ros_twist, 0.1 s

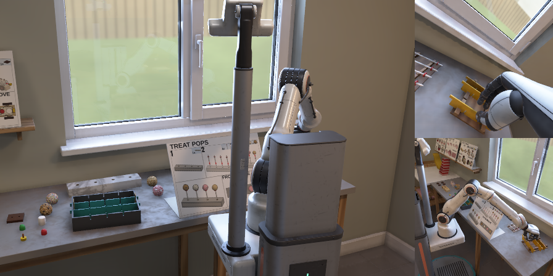R 673 -355 93, 10 -1 -100, 99 -12 10, 14, tips 21 49 177, 34 84 178, 9 84 178, -14 57 94, -30 55 85. Base. Camera -1197 548 832, 92 -24 -30, -25 -97 2

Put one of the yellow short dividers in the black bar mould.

twist: {linear: {x: 0.000, y: 0.000, z: 0.000}, angular: {x: 0.00, y: 0.00, z: 0.00}}
gripper: {position: 0.014}
thumb: {thumb_x: 0.000, thumb_y: 0.000, thumb_z: 0.000}
index: {index_x: 0.000, index_y: 0.000, index_z: 0.000}
middle: {middle_x: 0.000, middle_y: 0.000, middle_z: 0.000}
ring: {ring_x: 0.000, ring_y: 0.000, ring_z: 0.000}
little: {little_x: 0.000, little_y: 0.000, little_z: 0.000}
cmd_vel: {linear: {x: 0.000, y: 0.000}, angular: {z: 0.00}}
